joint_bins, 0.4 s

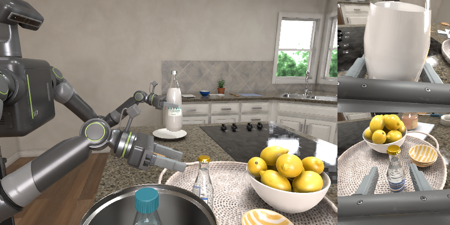R joints 13 47 115 -159 56 31, 617 -413 1082, 94 -8 -34, -9 -100 1, 57. L joints 33 17 97 33 -49 -9, 731 201 1116, 92 -35 -17, -36 -93 0, 80. Torso joints 754. Camera 519 -894 1308, 15 97 -21, 99 -15 0

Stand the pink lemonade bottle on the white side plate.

128 128 128 128 128 128 132 121 145 131 130 134 140 162 128
